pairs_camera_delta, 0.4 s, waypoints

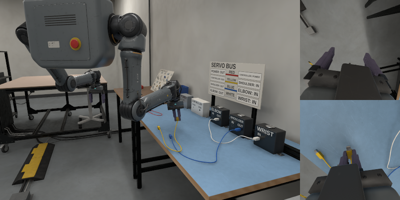R 169 113 1221, 18 92 35, 98 -13 -16, 15. L -418 10 1579, 1 97 23, 98 3 -21, 94. Base. Camera 1263, -1 -97 -23

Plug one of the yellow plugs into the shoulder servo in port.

R: position x=+113 y=+7 z=-37 rotation rx=+0.0 ry=+29.1 rz=+8.5 grip=-7 | L: position x=+1 y=+0 z=+0 | base forward=+0 left=+0 turn_left=+0.0
